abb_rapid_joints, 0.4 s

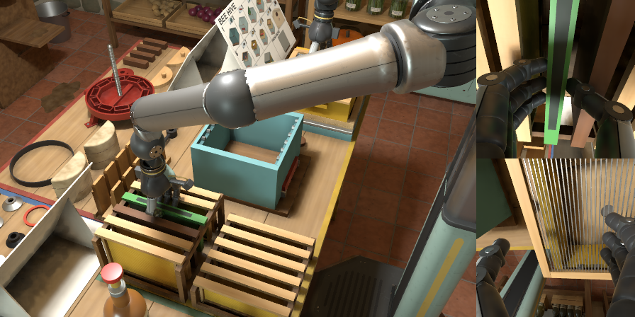R joints 94 73 -123 116 -55 -5 -136, 396 -345 244, 2 18 -98, -9 -98 -18, 110, tips 0 -65 145, 23 63 147, 0 63 147, -23 63 147. L joints 79 32 -117 58 -54 12 31, 612 320 159, 0 -6 -100, 0 100 -6, 19, tips 0 20 144, 23 -17 146, 0 -17 146, -23 -17 146. Torso joints 938. Base. Camera 135 979 1084, 27 -67 -69, -93 -37 -1
T_ROB_R: MoveAbsJ [93.6,73.2,-123.1,116.3,-54.9,-4.5,-135.9], vmax, fine, tool0;
T_ROB_R: g_MoveTo 109.7;
T_ROB_R: Set_thumb [0.0,-64.7,144.9];
T_ROB_R: Set_index [23.0,62.7,146.8];
T_ROB_R: Set_middle [0.0,62.7,146.8];
T_ROB_R: Set_ring [-23.0,63.4,146.9];
T_ROB_L: MoveAbsJ [78.8,32.3,-117.3,57.6,-54.4,11.8,30.9], vmax, fine, tool0;
T_ROB_L: g_MoveTo 19.1;
T_ROB_L: Set_thumb [0.0,19.9,144.4];
T_ROB_L: Set_index [23.0,-16.9,146.4];
T_ROB_L: Set_middle [0.0,-16.9,146.3];
T_ROB_L: Set_ring [-23.0,-17.0,146.5];
Set_torso [937.6];
Set_base [0.0,0.0,0.0];

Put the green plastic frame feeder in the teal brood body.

T_ROB_R: MoveAbsJ [93.6,73.3,-123.2,116.4,-54.9,-4.6,-135.9], vmax, fine, tool0;
T_ROB_R: g_MoveTo 109.8;
T_ROB_R: Set_thumb [0.0,-64.8,145.1];
T_ROB_R: Set_index [23.0,63.1,146.8];
T_ROB_R: Set_middle [0.0,63.1,146.8];
T_ROB_R: Set_ring [-23.0,63.3,147.0];
T_ROB_L: MoveAbsJ [82.1,34.9,-116.1,62.7,-57.4,10.6,31.8], vmax, fine, tool0;
T_ROB_L: g_MoveTo 1.4;
T_ROB_L: Set_thumb [0.0,-4.2,133.4];
T_ROB_L: Set_index [23.0,-4.3,141.3];
T_ROB_L: Set_middle [0.0,-3.2,141.4];
T_ROB_L: Set_ring [-23.0,-5.5,141.4];
Set_base [-0.1,0.0,0.0];
